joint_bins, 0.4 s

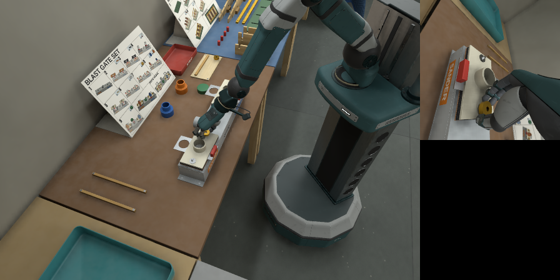R joints 12 38 117 -15 -27, 593 -113 924, 5 -29 -96, 99 16 0, 26, tips 15 23 124, 24 63 126, 6 66 126. Torso joints 705. Base. Camera 844 594 1801, -22 -59 -78, -91 40 -4

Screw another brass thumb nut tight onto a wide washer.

133 128 122 143 187 13 132 160 114 126 116 121 127 112 121 128 128 128 128
